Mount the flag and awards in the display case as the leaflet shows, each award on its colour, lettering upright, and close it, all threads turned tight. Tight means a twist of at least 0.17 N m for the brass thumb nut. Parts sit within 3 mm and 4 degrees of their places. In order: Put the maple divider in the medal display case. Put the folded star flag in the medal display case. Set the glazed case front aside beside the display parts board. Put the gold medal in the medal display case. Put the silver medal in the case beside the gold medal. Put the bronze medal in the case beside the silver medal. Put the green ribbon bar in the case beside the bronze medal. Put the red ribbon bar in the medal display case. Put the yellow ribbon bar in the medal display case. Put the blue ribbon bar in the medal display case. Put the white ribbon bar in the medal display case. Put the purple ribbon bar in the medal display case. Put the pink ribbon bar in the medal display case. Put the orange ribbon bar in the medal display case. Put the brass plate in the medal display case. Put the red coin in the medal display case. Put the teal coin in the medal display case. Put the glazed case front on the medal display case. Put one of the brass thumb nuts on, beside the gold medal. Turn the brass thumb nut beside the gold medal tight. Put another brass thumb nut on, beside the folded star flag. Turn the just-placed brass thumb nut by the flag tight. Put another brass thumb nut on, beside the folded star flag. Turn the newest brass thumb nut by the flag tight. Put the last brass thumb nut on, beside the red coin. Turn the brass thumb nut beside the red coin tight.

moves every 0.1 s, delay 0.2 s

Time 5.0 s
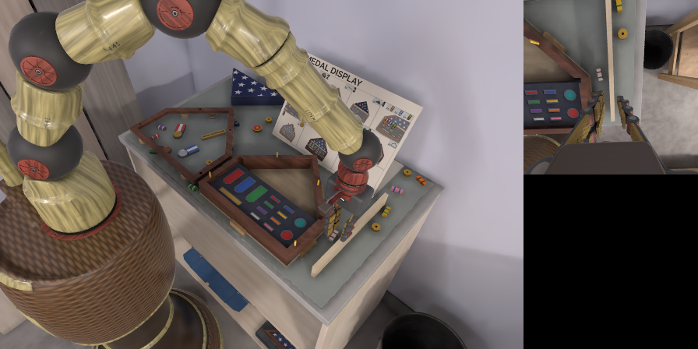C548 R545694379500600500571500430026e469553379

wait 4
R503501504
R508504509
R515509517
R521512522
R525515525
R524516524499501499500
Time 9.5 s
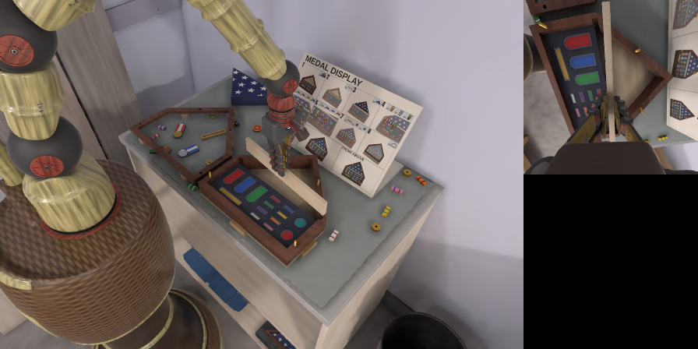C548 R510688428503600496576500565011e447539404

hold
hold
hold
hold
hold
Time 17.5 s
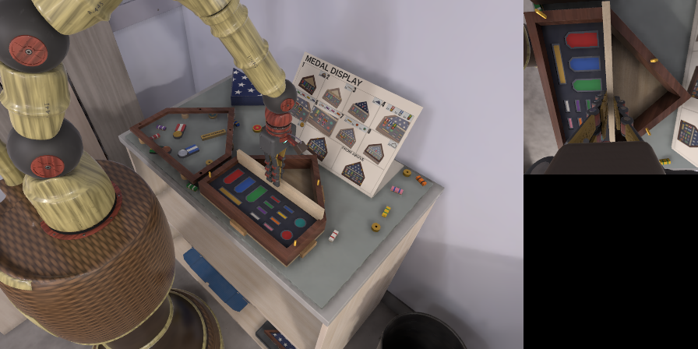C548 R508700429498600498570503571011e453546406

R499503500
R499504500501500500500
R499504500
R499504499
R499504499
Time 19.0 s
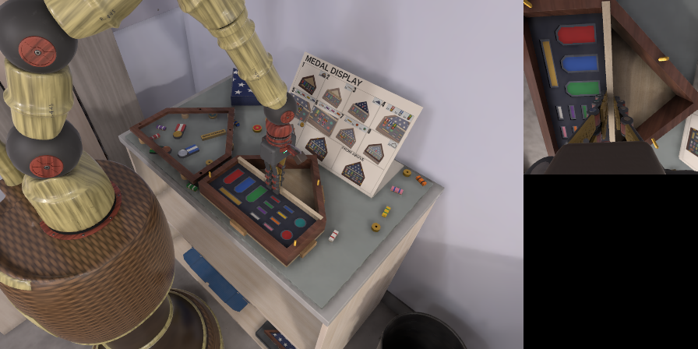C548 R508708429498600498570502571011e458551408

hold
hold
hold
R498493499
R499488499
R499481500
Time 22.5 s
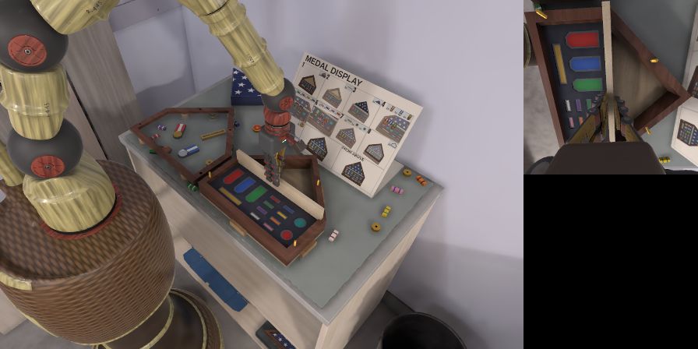C548 R507700429499600497570503571011e452545407

R499504499
R499504499
R499504499
R499504500
R498504500500500501500
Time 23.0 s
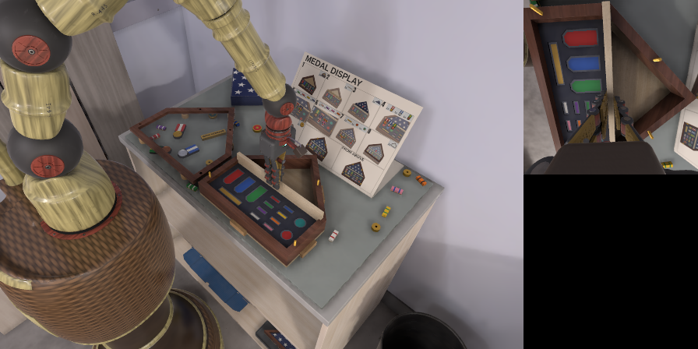C548 R507703429499600498570503571011e454547407

R498504500
R499504499
R498504499
R498504499
R498505499
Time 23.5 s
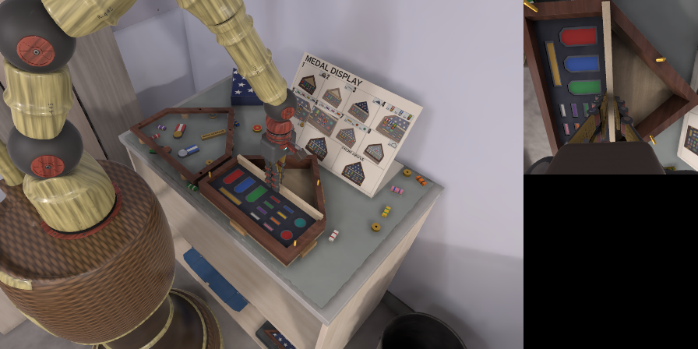C548 R508706429498600498570503571011e456549407

R498505499500500500500
R499497500
hold
hold
hold
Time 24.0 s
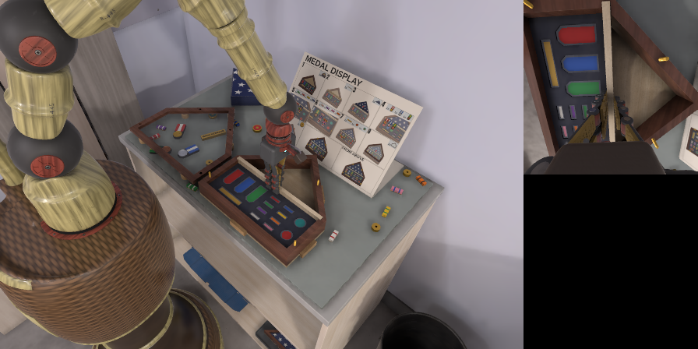C548 R508708429498600498570503571011e457551408

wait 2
R498493500
R498488499
R499481499
R499478499
R499476500
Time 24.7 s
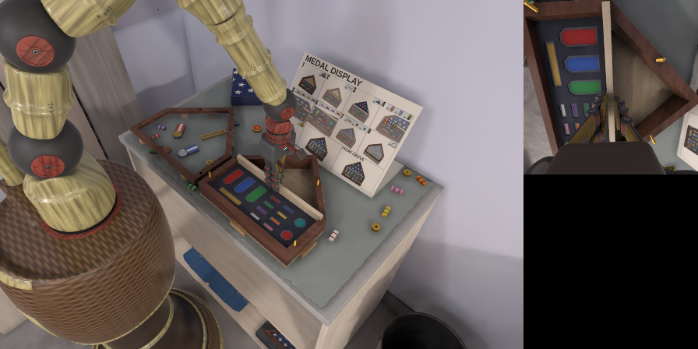C548 R507705429498600498570503571012e456549407

R499477500
R499481500
R499485500
R499491500
R498495500
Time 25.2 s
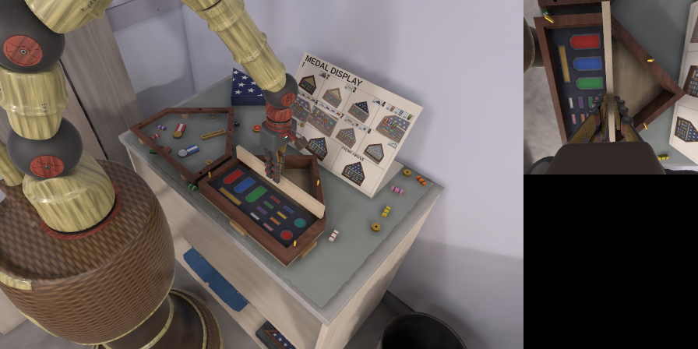C548 R507695428498600498570503571011e451543405

hold
R499498500
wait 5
R498499500499500499500
R498501500498500497500
R498502500498500497500
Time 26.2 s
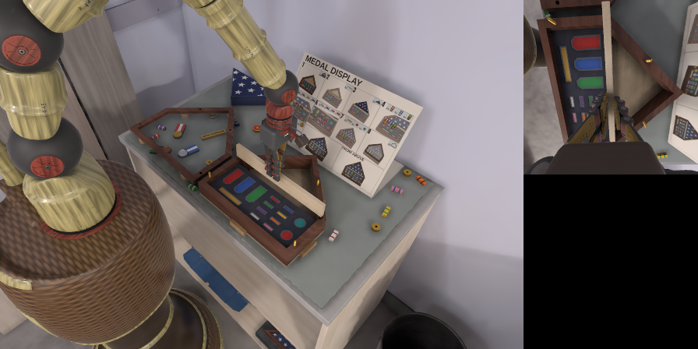C548 R507694429498600498570503571011e450542405

R498502500
R499502500499500499500
R499504500
R499505500
R498503500
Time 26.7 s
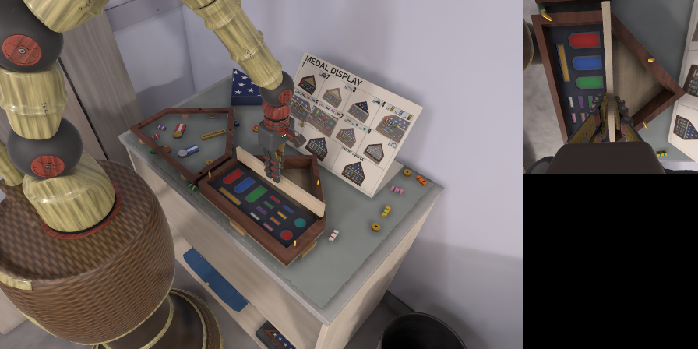C548 R507696429501600495570503571011e450543406

R497501501
R497501501501500500500
R498502500
R498504499501500501500
R499504499501500501500
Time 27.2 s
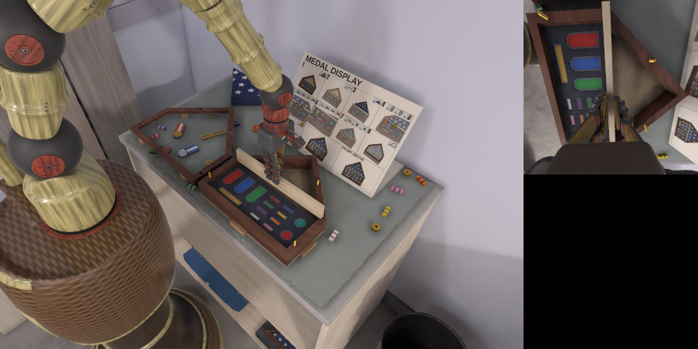C548 R507698429501600496570502571011e451544407

R499504499501500501500
R499504499
R499504499501500500500
R499504499
R499504499
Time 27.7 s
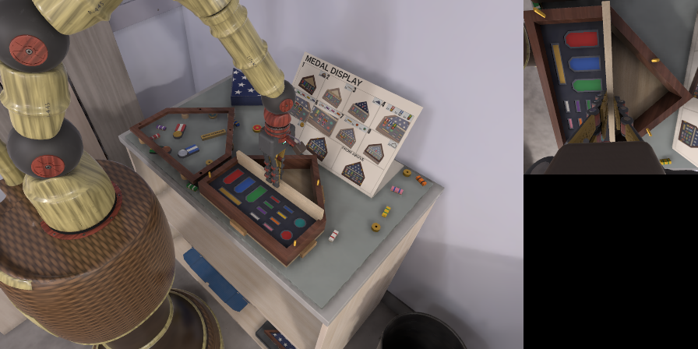C548 R507701429499600497570503571011e453546407

R499504500
R499504500500500501500
R499504500
R499504499
R498504499
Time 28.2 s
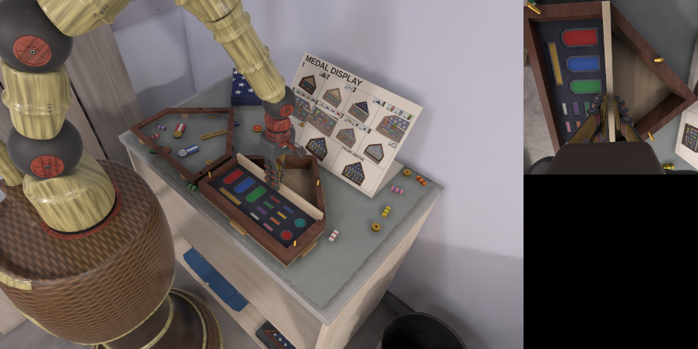C548 R507704429498600498570503571011e455548407

R498504499
R498504500
R498505500
R498505500
R499504499
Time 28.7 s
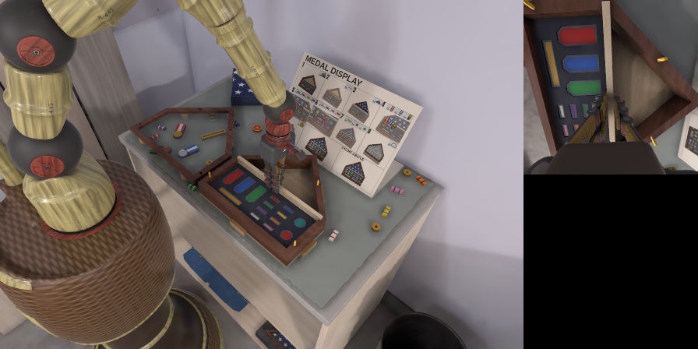C548 R507707429498600498570503571011e457550408

R498503499
R499498500
hold
hold
R498498499
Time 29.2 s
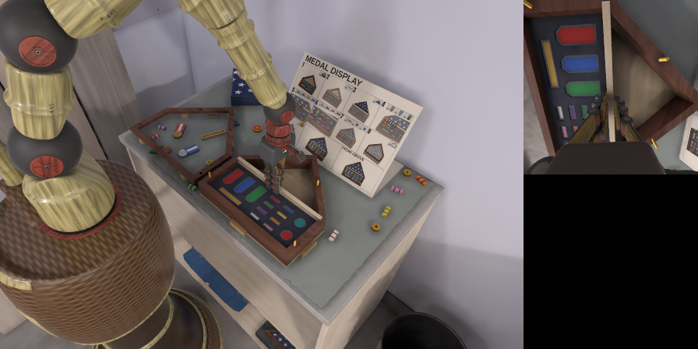C548 R508708429498600498570503571011e458551408

hold
hold
R498493499
R499488499
R499481499
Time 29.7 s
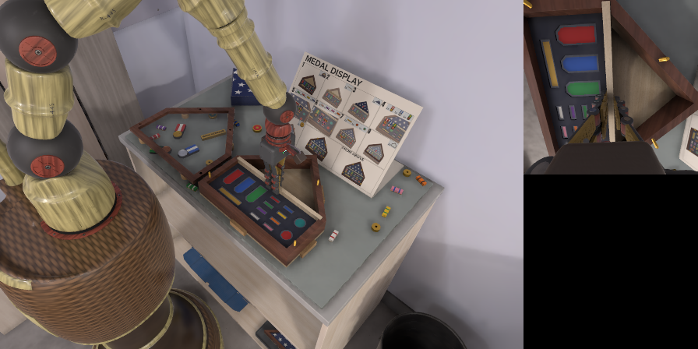C548 R507708429498600498570503571011e457551408

R499477500
R498474500
R499475500
R499479500
R499485500
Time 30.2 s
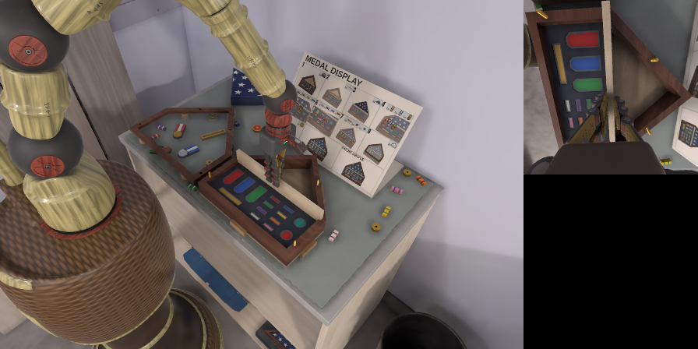C548 R507699428499600498570503571012e453546406

R499491500
R499495500
hold
hold
hold
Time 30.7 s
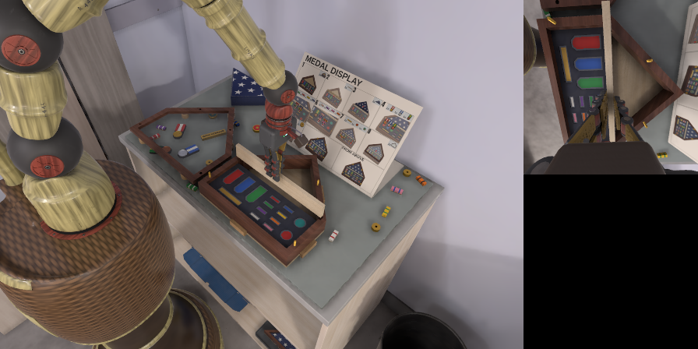C548 R507694429498600498570503571011e450542405

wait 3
R499499500499500499500
R499500500497500497500
R498502500497500496500
R498502501
R498503500
R499503499
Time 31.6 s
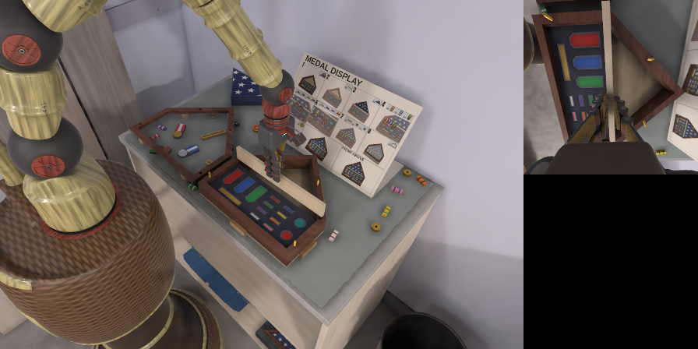C548 R507695429502600495570503571011e449542406

R499505499
R499503500
R497502501
R497501501
R498502500501500501500
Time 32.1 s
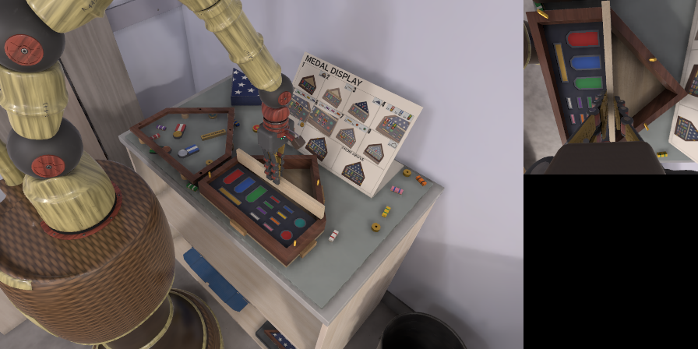C548 R507697429502600495570503571011e450544407

R499503499
R499504499501500501500
R499504499501500501500
R499504499
R499504500
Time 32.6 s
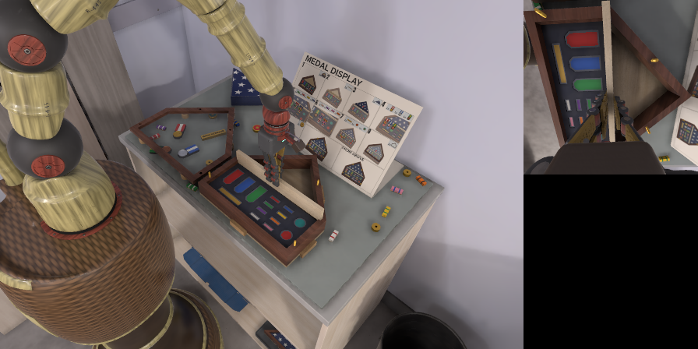C548 R507700429500600496570503571011e452545407

R499504500
R499504500
R499504499501500500500
R499504499
R499504499
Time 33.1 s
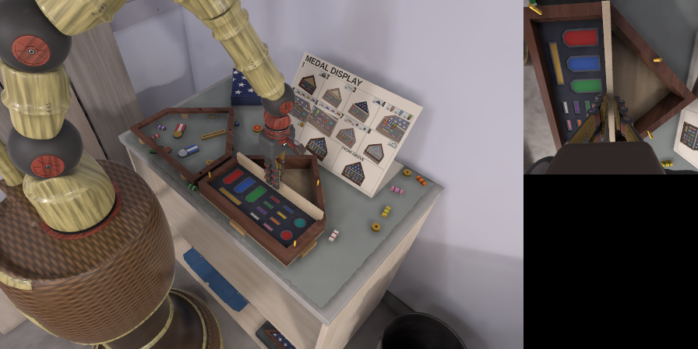C548 R507703429499600496570503571011e454547407

R499504500
R499504500
R499504500
R498504500
R498504499
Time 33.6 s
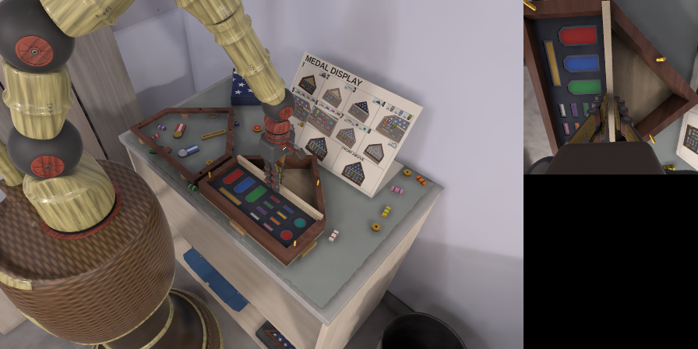C548 R508706429499600497570502571011e456549408

R498502499
hold
hold
R498498500500500500511
hold
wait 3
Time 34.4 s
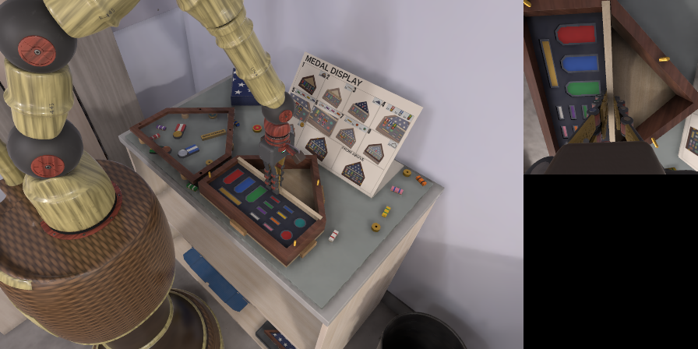C548 R507708429499600497570502571011e457550408

hold
hold
hold
hold
R499493500
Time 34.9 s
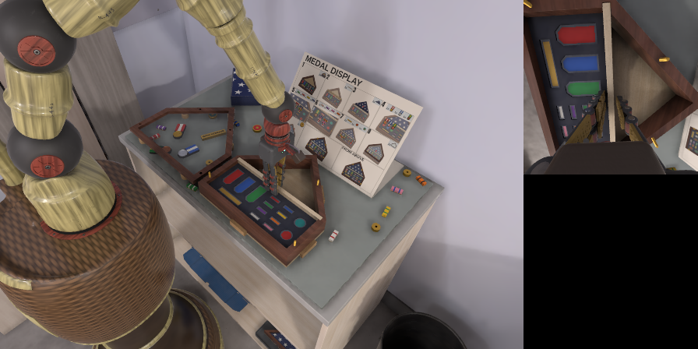C548 R507708429499600497570502571022e457550408

R499484500500501500500
R498475508500507500500
R496471518500515499540
R494475535500527499540
R492482549500538499540
R490491561500544500540
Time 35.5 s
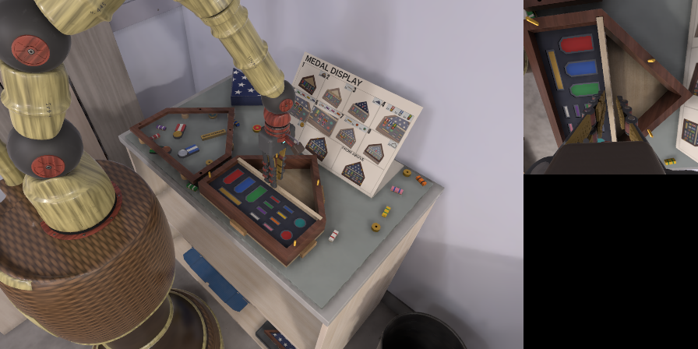C548 R507700432499600497577502564023e452546408

R489495567501545500540
R488498569501544499540
R488500569501543499540
R488501570502542499540
R488503570502541499540
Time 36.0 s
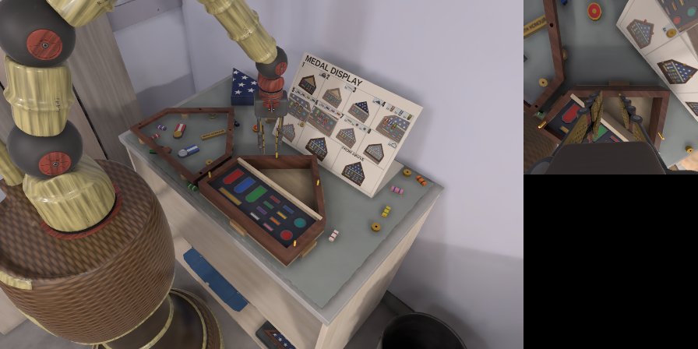C548 R503695461499600497600501498039e448548422

R488504569502541500540
R489505569502541500540
R489506569502541499540
R489506569502541499540
R489507569502541500539
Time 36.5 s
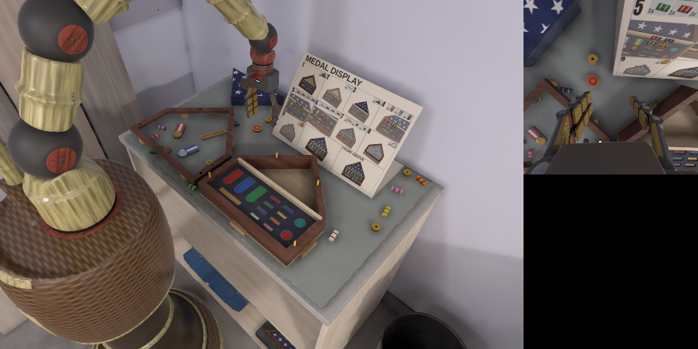C548 R498697497499600498573499432083e447557441

R489507569502542500500
R490508567502543500500
R490508565502544500500
R492507555502541500500
R493505543502535500500
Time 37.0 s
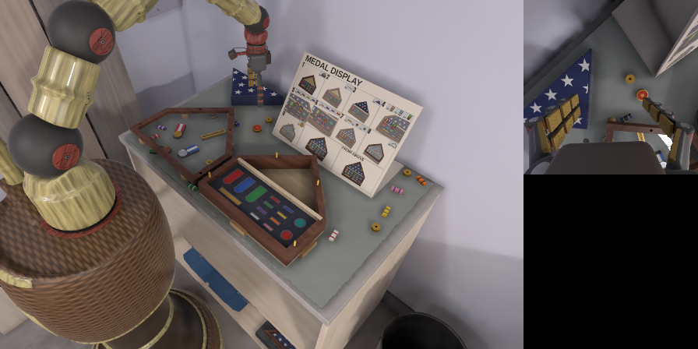C548 R493701533500600498509498400126e445574460

R496503529502526499500
R497501518502518499500
R499500509501509500500
hold
R501499499501500500500
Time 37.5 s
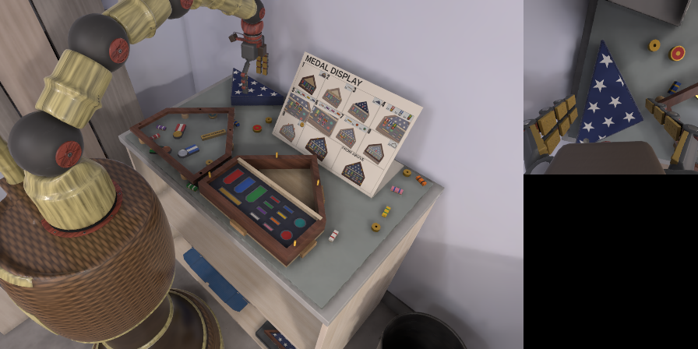C548 R490704554500600499455499411131e443589471

hold
hold
hold
hold
R500498498
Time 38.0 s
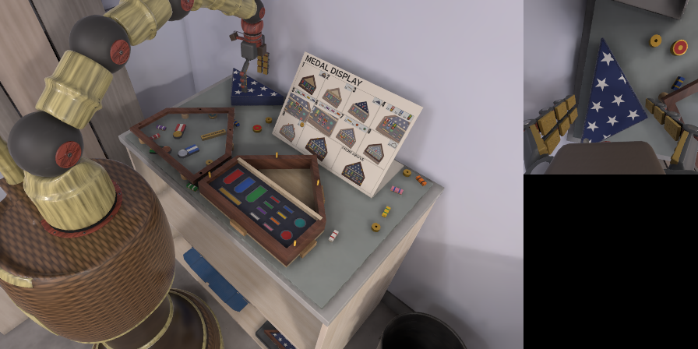C548 R490704555500600500453500412131e443590471

hold
hold
hold
hold
R501498497
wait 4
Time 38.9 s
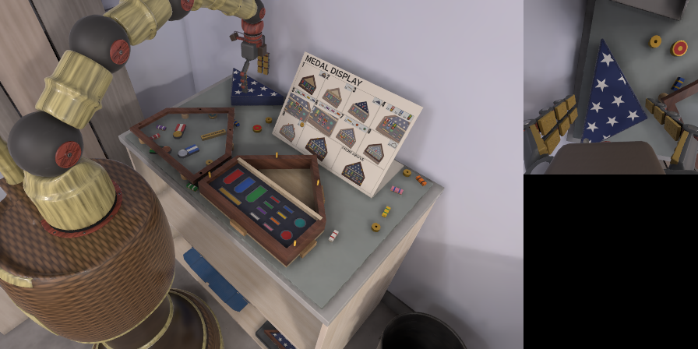C548 R490705554500600500453500412131e444590471

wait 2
R500504496
R501510495
R501515494
R501515497
R500511498
R500506498501500500473
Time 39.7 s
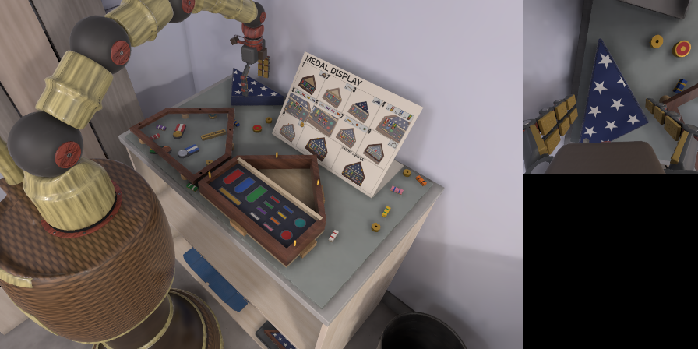C548 R491708553500600500453500412131e444592471

R500501498
hold
hold
hold
hold
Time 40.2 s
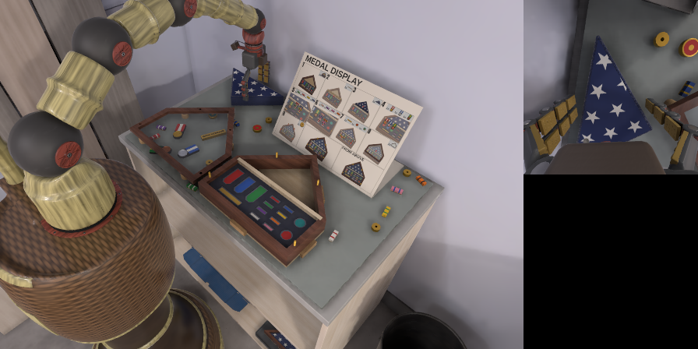C548 R491713553500600500453500412129e445594471

hold
hold
R499497498
R499492498
R499484497
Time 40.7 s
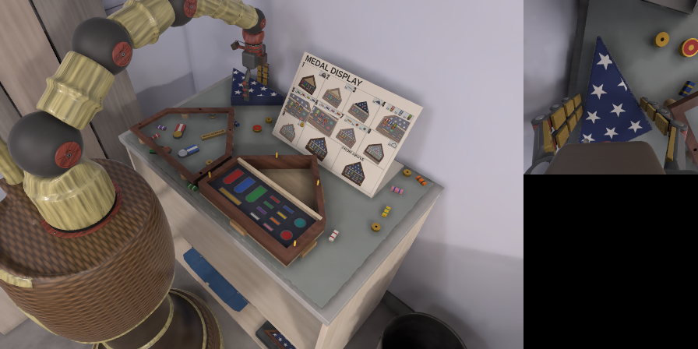C548 R491712553500600500453500412115e445594471

R499474492
R497468483
R495470467500496500500
R492474454500490500500
R491480445499481501500
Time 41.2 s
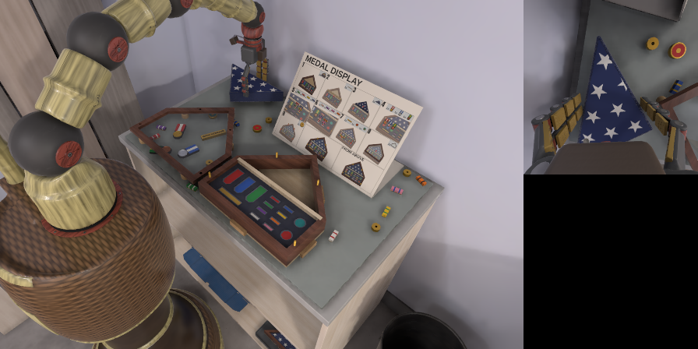C548 R490705550500600501453501412115e443586468

R492482443499474501500
R494485442499469500500
R496487442499467500500
R497488442498466500500
R499489442498466500500
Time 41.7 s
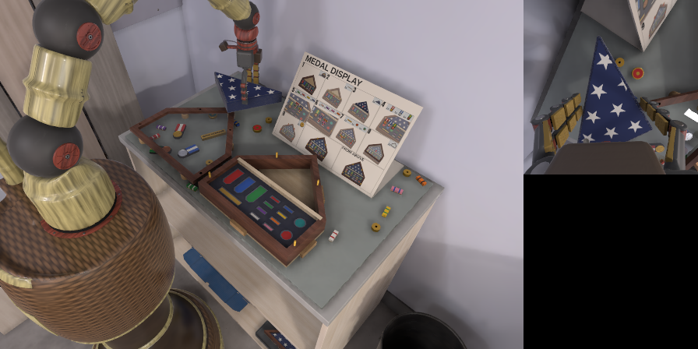C548 R486696528500600501480501402115e440563453

R501490444499466500500
R503491445499465500500
R505491448499465500500
R507492450499465500500
R509493453499465500500
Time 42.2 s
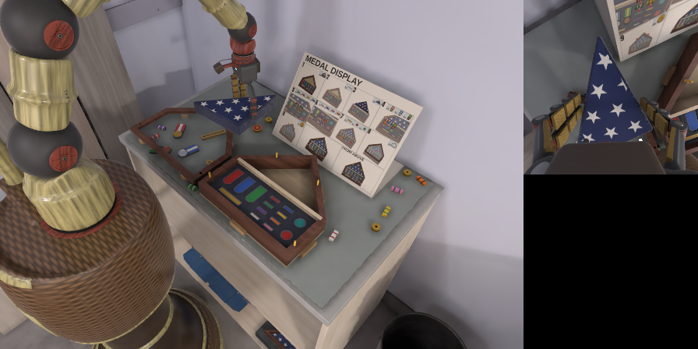C548 R485691497500600501545501411115e437549437

R510494455499465500500
R512494458499465500500
R514495460499465500500
R517496462499465500500
R518497465499465499500
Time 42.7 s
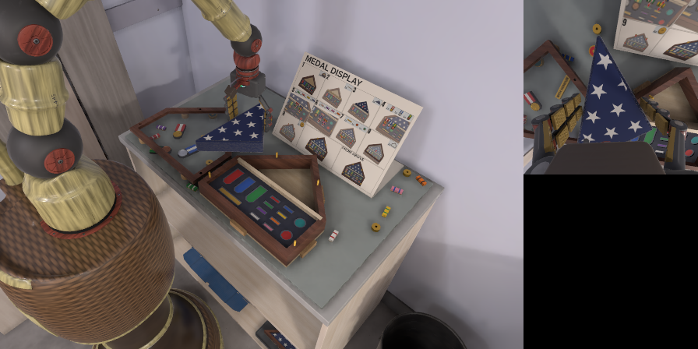C548 R488688474500600501588501453115e438542423

R519496468499465499500
R520498470499465499500
R521498473499466499500
R522499476499466499500
R522500479499465499500
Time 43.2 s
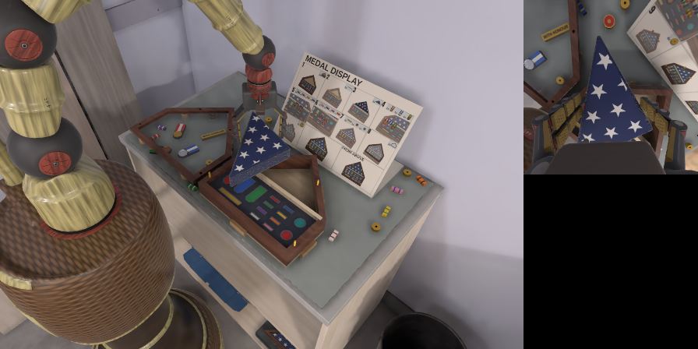C548 R497687456500600501599500514115e441540415

R521502481499465500500
R521502484499466500500
R518502487499468499500
R511502491500479499500
hold
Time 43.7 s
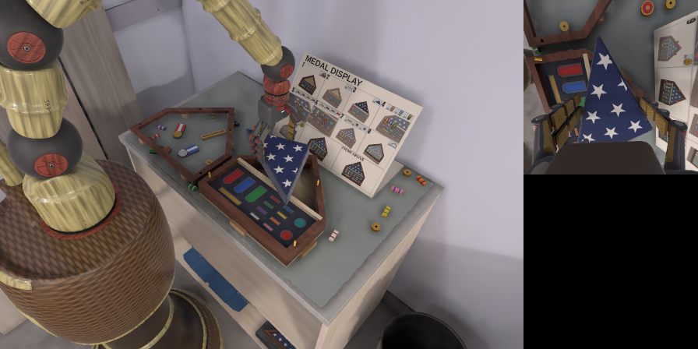C548 R507688447499600501577500564115e447542411

hold
hold
hold
hold
R498498501
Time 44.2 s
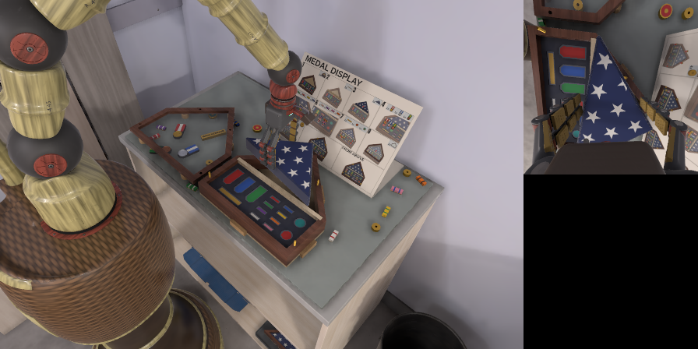C548 R511689444500600500559500581115e449543410

hold
R498498501
hold
hold
hold
R503503497500492499500
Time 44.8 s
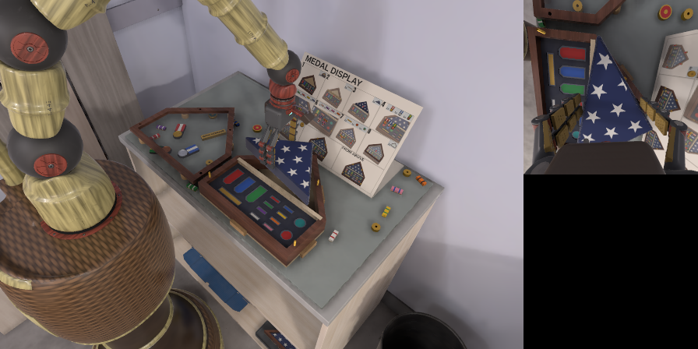C548 R511690445500600500559500581115e449543410

R506509495499486499500
R505514496499489500500
R502514498500496500500
R499508500
hold
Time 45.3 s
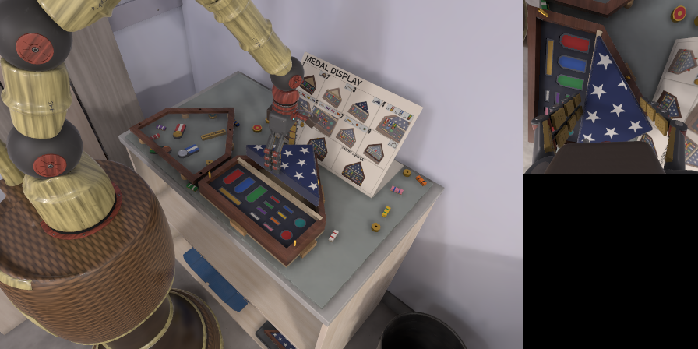C548 R513694443499600500548501588115e452546411

R498497500
hold
hold
hold
hold
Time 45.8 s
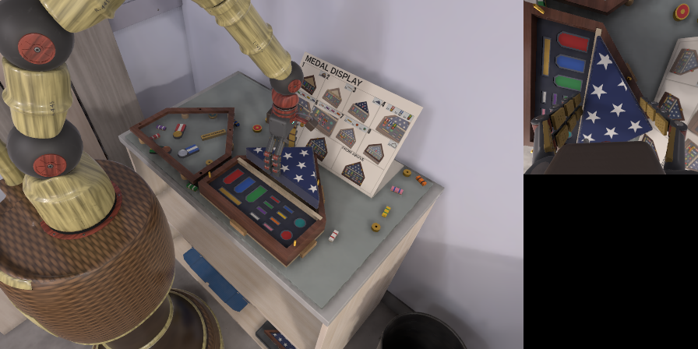C548 R513696443500600500548500588115e453547412

hold
R498500500499499500500
R498504501498499500500
R498507501
R499508500
R499511499
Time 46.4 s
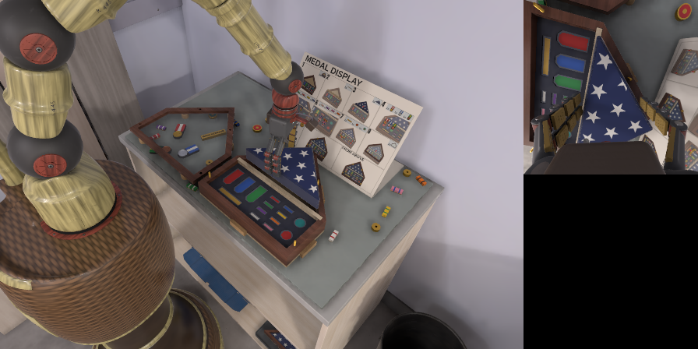C548 R513696443500600499547501588115e454548412

R499514498
R500515499
R500513499
R499509499
R499505499
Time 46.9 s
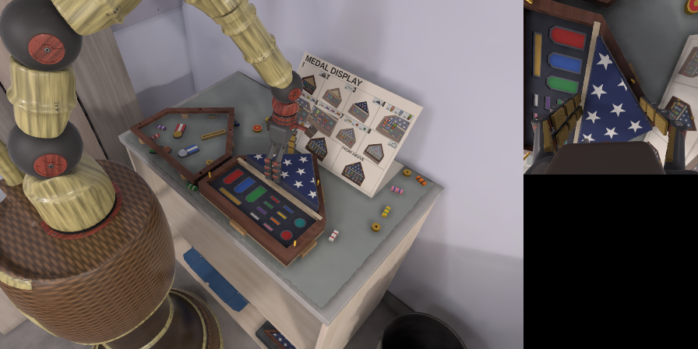C548 R513704444499600499547502588115e457552414

R499501500
hold
hold
hold
hold
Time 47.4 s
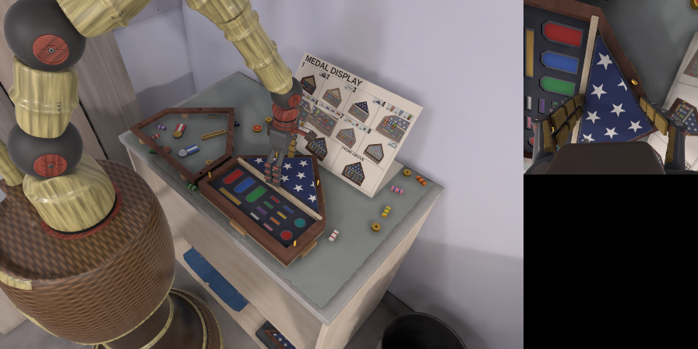C548 R513707443500600499547501588115e458554415

hold
R499499500500500500510
hold
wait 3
R498498499
R498493499
